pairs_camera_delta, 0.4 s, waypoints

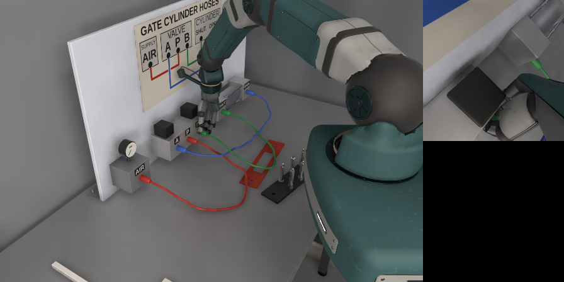R -32 -33 1223, -30 95 1, 40 12 91, 10, tips 11 35 123, 16 60 124, 4 59 124. Base. Camera 713, 0 -83 -55

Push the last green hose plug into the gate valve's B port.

position x=+0 y=+1 z=-2 rotation rx=+0.0 ry=-0.9 rz=-0.7 grip=-10 thumb thumb_x=+7 thumb_y=+25 thumb_z=-11 index index_x=+4 index_y=-19 index_z=-7 middle middle_x=+1 middle_y=-5 middle_z=-2 | base forward=+1 left=+0 turn_left=+0.0
